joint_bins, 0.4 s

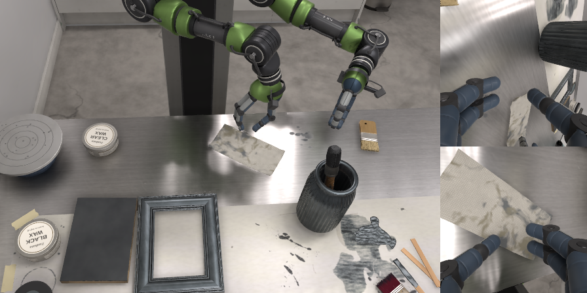R joints -54 10 87 1 -75 134, 402 125 68, 28 -36 -89, 2 -92 39, 30, tips 0 -24 146, 12 23 147, -12 23 147. L joints 55 -11 95 -96 88 -96, 425 358 95, 58 -38 -72, 61 -39 69, 32, tips 0 25 146, 12 -24 147, -12 -24 147. Torso joints 816. Camera 1099 -40 929, -59 8 -81, 8 100 4

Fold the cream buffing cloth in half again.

142 128 125 135 151 168 61 128 128 128 128 128 128 128 128 128 128 128 128 128 128 128 64 128 128 128 128 128 128 128 128 128 128
